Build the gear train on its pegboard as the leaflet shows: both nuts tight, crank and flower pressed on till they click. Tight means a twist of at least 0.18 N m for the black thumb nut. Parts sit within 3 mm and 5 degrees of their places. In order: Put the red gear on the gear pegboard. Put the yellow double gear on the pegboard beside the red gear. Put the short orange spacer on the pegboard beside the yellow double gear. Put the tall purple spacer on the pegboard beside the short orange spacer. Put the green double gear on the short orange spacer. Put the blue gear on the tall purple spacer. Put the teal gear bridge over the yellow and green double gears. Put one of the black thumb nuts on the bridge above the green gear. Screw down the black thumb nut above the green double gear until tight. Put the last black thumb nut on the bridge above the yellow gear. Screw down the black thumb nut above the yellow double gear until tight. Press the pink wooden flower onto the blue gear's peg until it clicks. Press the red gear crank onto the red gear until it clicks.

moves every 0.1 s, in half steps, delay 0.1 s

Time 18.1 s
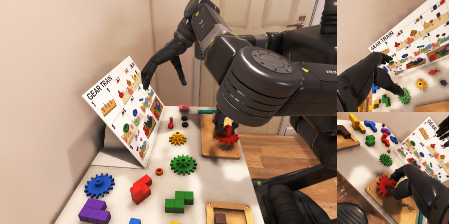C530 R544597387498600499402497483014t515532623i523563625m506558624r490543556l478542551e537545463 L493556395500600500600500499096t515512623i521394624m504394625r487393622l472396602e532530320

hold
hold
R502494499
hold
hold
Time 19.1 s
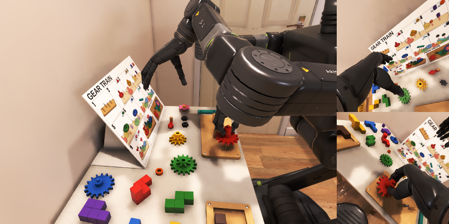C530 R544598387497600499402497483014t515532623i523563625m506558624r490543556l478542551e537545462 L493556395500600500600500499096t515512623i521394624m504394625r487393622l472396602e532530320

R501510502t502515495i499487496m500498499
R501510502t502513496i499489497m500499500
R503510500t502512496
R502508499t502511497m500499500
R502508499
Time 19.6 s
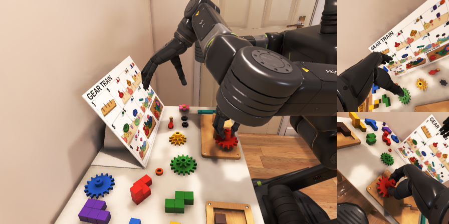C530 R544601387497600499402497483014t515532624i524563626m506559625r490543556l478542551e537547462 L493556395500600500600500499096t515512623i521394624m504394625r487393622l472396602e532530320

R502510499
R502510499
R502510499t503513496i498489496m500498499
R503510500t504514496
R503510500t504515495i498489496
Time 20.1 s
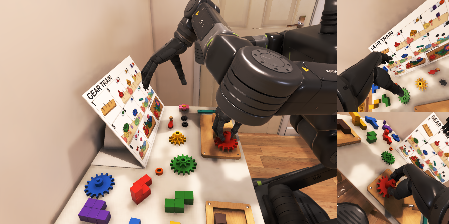C530 R544604387497600499402497483014t514531624i524562625m506559624r490543556l478542551e537549462 L493556396500600500600500499096t515512623i521394624m504394625r487393622l472396602e532530320

R502508499t505515495i498488496
R502508499t503509498i498493498
R503510500t500501500i500499500m500499500
R502496499t500499500i500501500m500501500
Rt500499500i500501500m500502500
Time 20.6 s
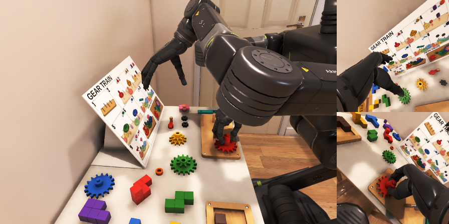C530 R544607387497600498402497483015t514530624i524563626m506559625r490543556l478542551e537551462 L493556395500600500600500499096t515512623i521394624m504394625r487393622l472396602e532530320

Rt500498500i500502500m500503500
Rt500498500i500503500m500503500
R501496502t501492500i500507500m500510500r500499502l500499502
Rt501492500i500507500m500511500r500499504l500499503
Rt501495500r501497505l501497504
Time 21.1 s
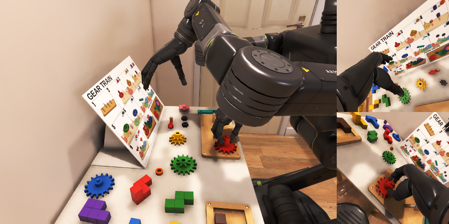C530 R544605386497600498402497483028t514525624i524569626m506567625r490542557l478541552e537550462 L493556395500600500600500499096t515512623i521394624m504394625r487393622l472396602e532530320

Rm501503500r500499506l501499505
R503490500t501500500r500500504
R504474502r500501503l500500503
R504456502501500502500r500500502
R501442502r500500502l500500502
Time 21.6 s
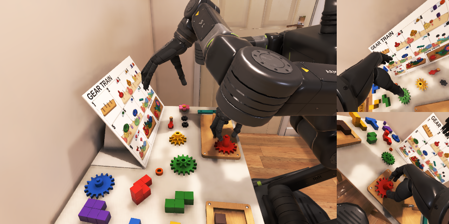C530 R544602387497600499402497483036t515521624i524572626m507572625r490541564l478539558e537549462 L493556395500600500600500499096t515512623i521394624m504394625r487393622l472396602e532530320

R501442502e500456503
R501456502r500500501e501446504
R503472500e501452504
R503486500l501500500
hold
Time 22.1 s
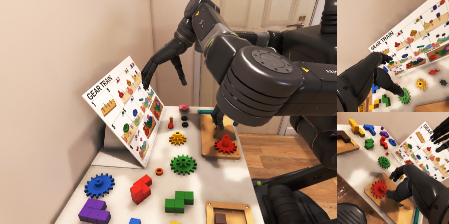C530 R544591387497600499402497483036t515521624i524572626m507572625r490541566l478539559e537538462 L493556395500600500600500499096t515512623i521394624m504394625r487393622l472396602e532530320

hold
R476494509 L491506473500498500500
R449492520 L482516443500496500500
R424504533 L472524417500494500500
R411520539499500498500e514512571 L467528408500494500500
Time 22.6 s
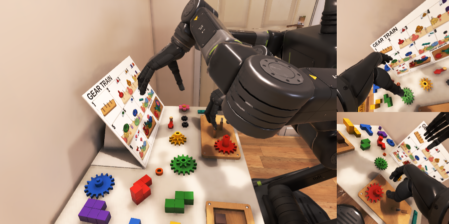C530 R537590389497600499402497483036t515521624i524572626m507572625r490541566l479539559e538537466 L490559387500600500600500500096t515512623i521394624m504394625r487393622l472396602e533532315

R401528544500502497500 L464528401500494500500
R401528539 L465526400500494500500e537520431
R404530537500500500500 L467528398498492501500e541518433
R409532537500500500500 L468530397498492501500
R435534527 L468532400500494500500
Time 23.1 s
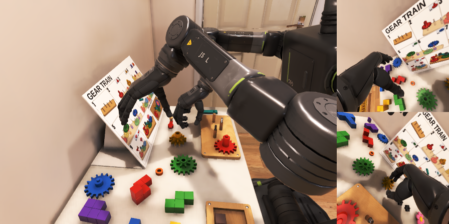C530 R510598400499600500401499483036t515521624i524572626m507572625r490541566l479539559e541542482 L481567360500600500600500507096t515512623i521394624m504394625r487393622l472396602e542538297

R460532517 L465532400500494500500
R485518507 L466530401500492500500
R497504503 L468528400500492503500
L468528403500492503500e530510471
L469528407500494500500e524506478
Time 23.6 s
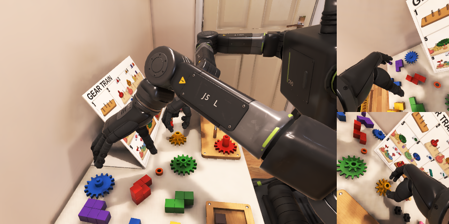C530 R503604403499600500401499483036t515521624i524572626m507572625r490541566l479539559e542546485 L471576333500600500599500513096t515512623i521394624m504394625r487393622l472396602e553544285

L471520423500494500500
L479514439
L490506469498498501500
L500500490
hold
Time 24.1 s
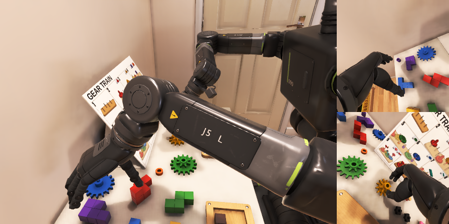C530 R503604403499600500401499483036t515521624i524572626m507572625r490541566l479539559e542546485 L465581317501600500599499517096t515512623i521394624m504394625r487393622l472396602e557546281

hold
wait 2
L503496503
L503496507
hold
hold
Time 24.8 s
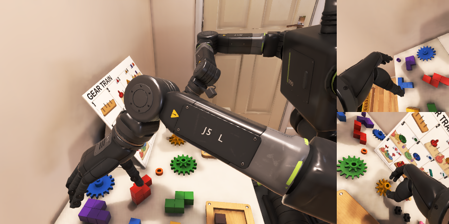C530 R503604403499600500401499483036t515521624i524572626m507572625r490541566l479539559e542546485 L465581317500600500599500517096t515512623i521394624m504394625r487393622l472396602e557546281

hold
R500512500
R500524500e498510494
R501528502
R501520502t500502501i500496500m500498501 L501496502
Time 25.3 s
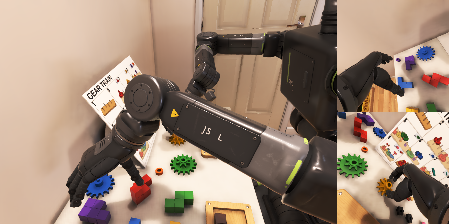C530 R502608402499600500401499483036t515521624i524572626m507572625r490541566l479539559e542547484 L465581317500600500599500517096t515512623i521394624m504394625r487393622l472396602e557546281

R501514502t500508501i500490500m500492501
Rt500506500i500496499m500494500
Rt501509498i499495499m500496499l500500499
Rt500503500i500497500m500497500l500499500
Rt500503500m500495500
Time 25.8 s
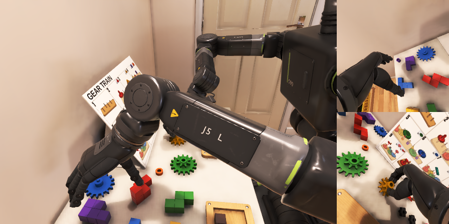C530 R502610402499600500401499483020t515530624i524565625m507566625r490541566l479539559e542549484 L465581317500600500599500517096t515512623i521394624m504394625r487393622l472396602e557546281

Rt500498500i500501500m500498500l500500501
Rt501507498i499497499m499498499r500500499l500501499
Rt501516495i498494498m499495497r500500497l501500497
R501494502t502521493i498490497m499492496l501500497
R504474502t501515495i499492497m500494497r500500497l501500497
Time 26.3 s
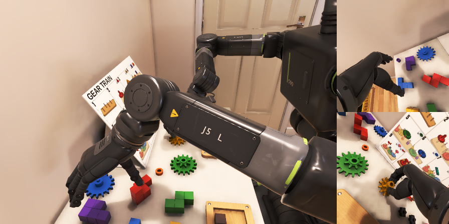C530 R502610402499600500401499483016t515532623i523563625m506563625r490541564l479539558e542549484 L465581317500600500599500517096t515512623i521394624m504394625r487393622l472396602e557546281

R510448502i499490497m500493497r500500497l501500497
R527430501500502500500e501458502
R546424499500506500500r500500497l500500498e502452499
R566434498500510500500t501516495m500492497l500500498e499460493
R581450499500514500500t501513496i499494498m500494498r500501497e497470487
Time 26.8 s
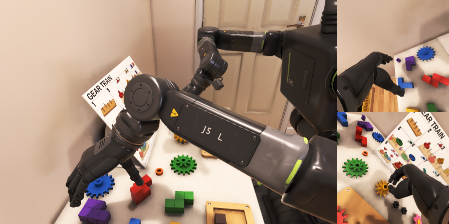C530 R509595402499600499401499487000t516542620i523556623m506557622r490540560l479539554e542541485 L465581317500600500599500517096t515512623i521394624m504394625r487393622l472396602e557546281

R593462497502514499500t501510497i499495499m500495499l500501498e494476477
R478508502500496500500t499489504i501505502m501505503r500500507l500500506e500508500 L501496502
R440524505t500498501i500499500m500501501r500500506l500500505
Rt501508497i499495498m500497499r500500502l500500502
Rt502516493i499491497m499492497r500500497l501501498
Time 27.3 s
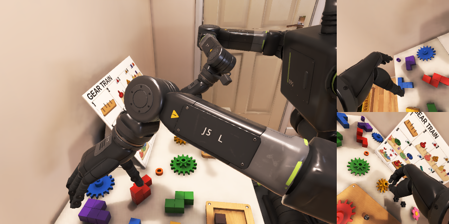C530 R513593402499600500401499489000t516542621i523556624m506557623r490541564l479539557e542539484 L465581317500600500599500517096t515512623i521394624m504394625r487393622l472396602e557546281

Rr500500497
R503494500t499483504i501509502m500510503r500500502l500500503
R501482502t499477505i501514502m501517503l499500503
R501474502t499476504i501517502m501518503
Rr500500502l500500502
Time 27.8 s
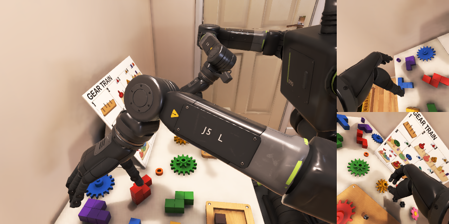C530 R513591402498600499401498489018t515531624i524565625m506565625r490541563l478540558e542538484 L465581317500600500599500517096t515512623i521394624m504394625r487393622l472396602e557546281

R503492500i500505500m500505500r500500502
hold
Rt500499500r500500501
hold
hold
R494516505500502500500
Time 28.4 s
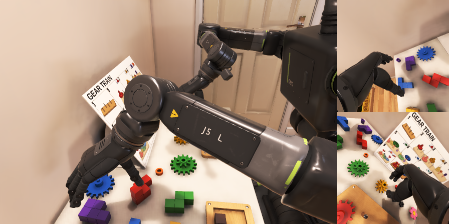C530 R513589402499600500401499489035t515522624i524572625m506572625r490541566l478540559e542537484 L465581317500600500599500517096t515512623i521394624m504394625r487393622l472396602e557546281

R483536508500506500500
R478554508499508498500
R478558508499510498500e495530491
R485548504500508500500
R493534503
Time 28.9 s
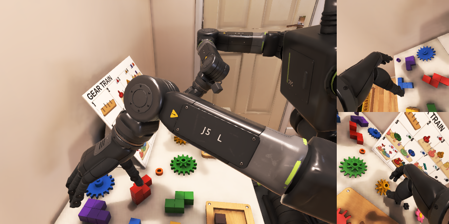C530 R508601404500600499400500495036t515522624i524572625m506572625r490541566l478540559e542543484 L465581317500600500599500517096t515512623i521394624m504394625r487393622l472396602e557546281

R500516503
hold
hold
R500510500
R500522500
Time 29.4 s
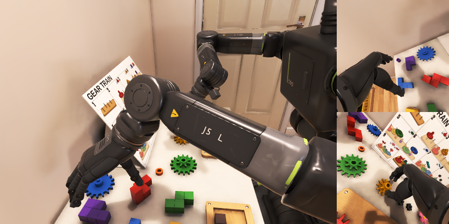C530 R508605404499600500400499496036t515522624i524572625m506572625r490541566l478540559e541545483 L465581317500600500599500517096t515512623i521394624m504394625r487393622l472396602e557546281

R502526499
R501520502t500502500i500497500m500498500
R500512503t500508500i500491500m500492500
R501506504t500506500i500494500m500494500
Rt501507499i499497499m500497499l500500499
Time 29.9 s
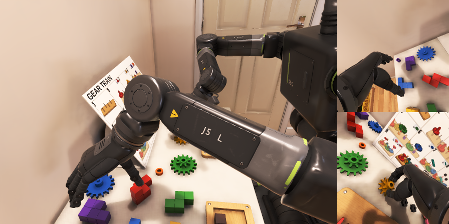C530 R507610404499600500400499496027t515526624i524567626m506568625r490541566l478540559e541549483 L465581317500600500599500517096t515512623i521394624m504394625r487393622l472396602e557546281

Rt500500501i500498500m500499500l500499500
Rt500503500i500495500m500496500
Ri500496501m500497501
Rt500504500i500497500m500496500
Rt501508498i499496499m500498499
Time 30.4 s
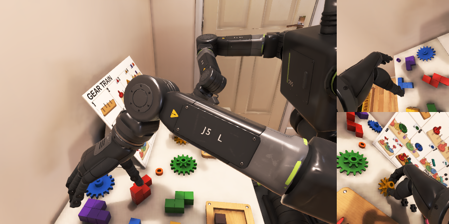C530 R507611404499600500400499496019t515529624i524563626m506563625r490540566l478539560e541549483 L465581317500600500599500517096t515512623i521394624m504394625r487393622l472396602e557546281

R503494500t502517495i499492497m500494497r500500497l501501498
R506474501t503524491i498488495m500491495
R512452498500502500500t502518494i498489496m500493497l501501497e499470498
R530434499500506500500t501516495r500500497e499458496
R551424500500510500500l500500498e498456491
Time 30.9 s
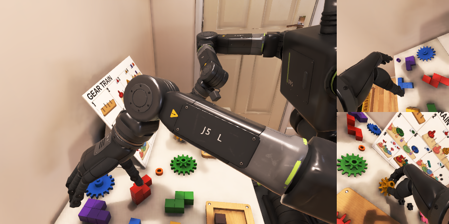C530 R509604403499600500400499497015t515532624i524562625m506562624r491540563l479540557e541546483 L465581317500600500599500517096t515512623i521394624m504394625r487393622l472396602e557546281

R568428499500514500500t501518494m499492497r499500497l500500498e497462487
R576438498500516500500t502520493i498488496m499491497r499500497l500500498e495466478
R580442497500516500500t503523492i498487496m499490497l500501498e495462471
R582452496502516499500t503524491i498486495m500490496r500501497l500501498e497440461
R579482496502516499500t503523491l500501498e499432454
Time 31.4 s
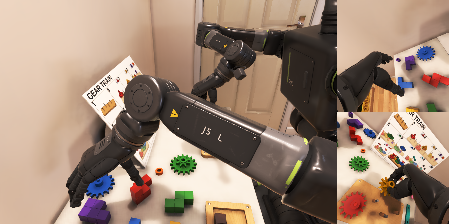C530 R528587403499600499401499510014t515532624i524562625m505562625r490540559l478540554e541536479 L465581317500600500599500517096t515512623i521394624m504394625r487393622l472396602e557546281

R566514496502516499500t502521493i497487496l500501498e497458451
R538534500t502517495i497489497m500493497r500501499l500501498e493496469
R511534501499504498500t501514496i498491497m500494498r500501499e494514489
R501520502499502498500t501511497i499493498m500496499
Rt501510497i499494498m500497499r500501499
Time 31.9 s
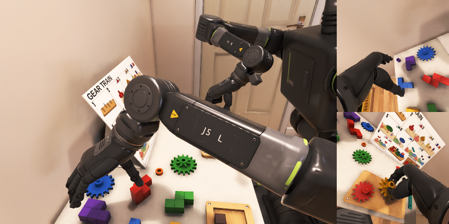C530 R538592402499600499402499520015t515532624i524561626m506562625r490542556l478542551e540528470 L465581317500600500599500517096t515512623i521394624m504394625r487393622l472396602e557546281

Rt501509497
Rt501507498i499495498m500498499
hold
Rt501510497i499494498m500497498
R501500502500498500500t502513496i498492498m500495498
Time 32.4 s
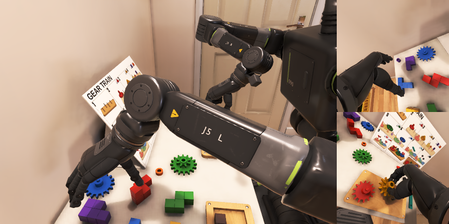C530 R538592402499600500402500520016t515531624i524562625m506562625r490543556l478542551e540529470 L465581317500600500599500517096t515512623i521394624m504394625r487393622l472396602e557546281

R503506500500492500500t502514496
R503514500498488501500t502515495i498490497m500494498
R503520500
R504518502498496501500
R504510502t501514496
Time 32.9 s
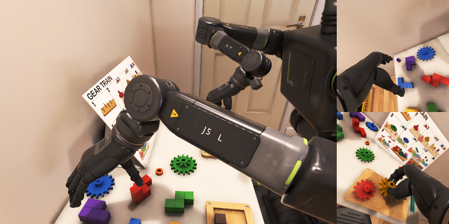C530 R538596401499600499401499514015t515532624i524562626m506562625r490543556l478542551e539530471 L465581317500600500599500517096t515512623i521394624m504394625r487393622l472396602e557546281

hold
hold
hold
R501500502t502513496i498492497m500495498
R501504502500500503500
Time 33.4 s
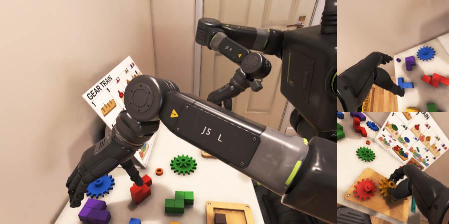C530 R539597401499600499401499513015t515532624i524562626m506562625r490543556l478542551e539531471 L465581317500600500599500517096t515512623i521394624m504394625r487393622l472396602e557546281

R503506500
R503506500498498501500
R501508502t502514496i499491497
R501510502
R501510502t501515495i498490497
